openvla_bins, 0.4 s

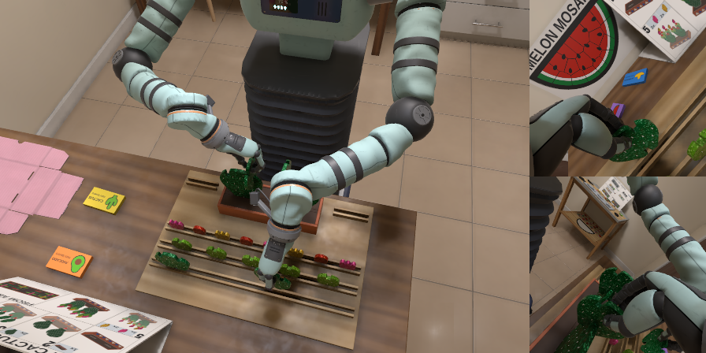R -33 -26 907, 12 53 84, 95 18 -24, 7, tips 12 29 104, 18 49 105, 3 49 105. L 13 204 837, 6 56 82, 35 -79 51, 4, tips 12 -31 104, 18 -47 105, 3 -49 105. Base. Camera 934, -6 -56 -83

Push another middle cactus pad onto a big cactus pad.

126 120 114 128 129 129 47 128 125 128 128 131 128 128 130 128 154 88 105 132 166 184 0 128 128 128 128 129 128 128 129 128 128 128 128
